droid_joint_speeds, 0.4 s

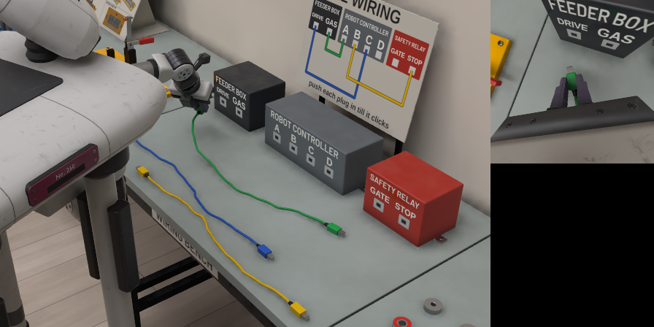R joints -64 94 94 90 109 59 -42, 893 210 79, 56 11 -82, 18 -98 -1, 17. Torso joints 598. Base. Camera -581 -849 1049, 72 44 -54, 53 -85 0

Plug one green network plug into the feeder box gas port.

[-0.06, -0.09, -0.08, 0.02, -0.34, -0.15, 0.86, 1.00, 0.000, 0.000, 0.000, 0.000]
